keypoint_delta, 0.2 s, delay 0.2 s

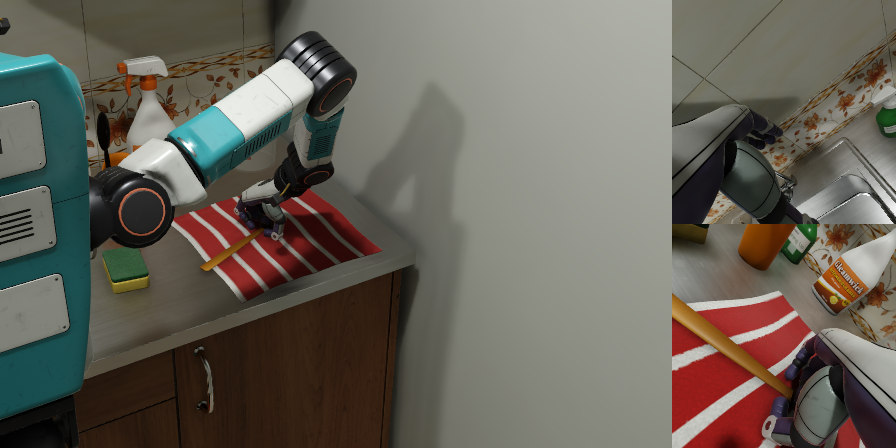R -115 1089 1637, 0 100 0, -81 0 58, 8, tips 17 28 104, 18 67 105, 6 36 86, -9 31 78, -19 32 70. L -615 777 1558, 0 100 0, 53 0 -85, 93, tips 15 10 122, 21 -103 119, 4 -105 123, -13 -106 119, -28 -102 98. Camera 1086, 2 54 84, 100 -3 0

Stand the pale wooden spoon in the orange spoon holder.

R500499500495500504505500497t501503500i501497500m500500500r500500499l501500501 L500500500
